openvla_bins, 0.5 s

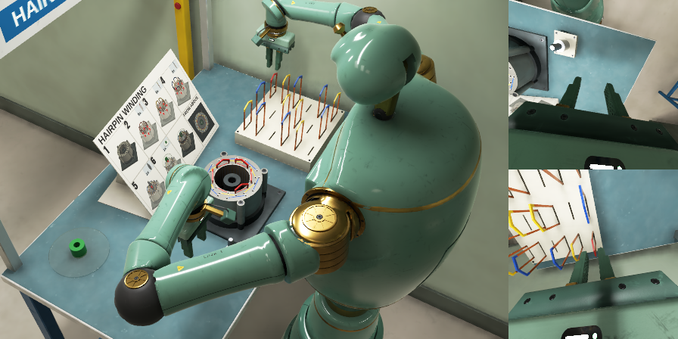R 61 -330 1848, -2 68 74, -88 -37 31, 18. L -135 169 1341, -1 67 74, -49 65 -59, 44. Base. Camera 1334, 2 -67 -74

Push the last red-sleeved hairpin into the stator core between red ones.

129 130 136 129 129 128 43 128 128 128 128 128 128 102 128 128 128
